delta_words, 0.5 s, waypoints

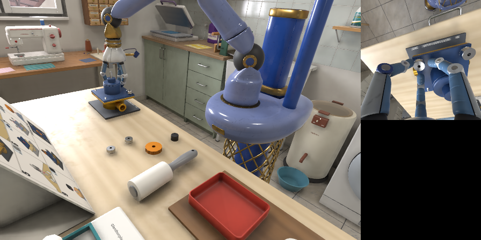R -253 322 895, 0 100 0, -9 0 -100, 35, tips 0 -25 146, 22 13 147, -22 13 147. Base. Camera 410, 3 48 88, 100 -6 0

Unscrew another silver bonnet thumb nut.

R right 5 up 1 away 7 tipaway 0 open 1t500500500i500500500m500500500 B500500500
